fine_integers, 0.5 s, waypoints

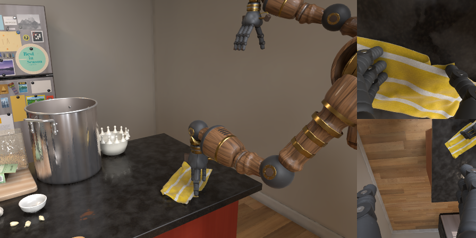R 666 15 1461, 0 0 -100, 0 100 0, 126, tips 0 -75 145, 23 74 147, 0 74 147, -23 74 147. L 574 380 932, 1 -1 -100, -74 68 -1, 94, tips 0 56 145, 23 -59 147, 0 -55 146, -23 -56 146. Camera -248 1031 1514, 79 -54 -28, -56 -83 0
66602,1456,146111,-8,-31412,-3,12610,0,-7530,14509,2303,7362,14675,0,7362,14675,-2303,7362,14675,57388,37992,93167,-12630,28697,-174,9404,0,5633,14488,2303,-5853,14665,0,-5542,14629,-2303,-5571,14633

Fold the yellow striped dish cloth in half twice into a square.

66605,1443,146094,-6,-31410,3,12610,0,-7528,14510,2303,7360,14675,0,7360,14675,-2303,7360,14675,56868,38594,92897,-12379,28819,-262,11302,0,6982,14338,2303,-6385,14626,0,-6304,14633,-2303,-6378,14636
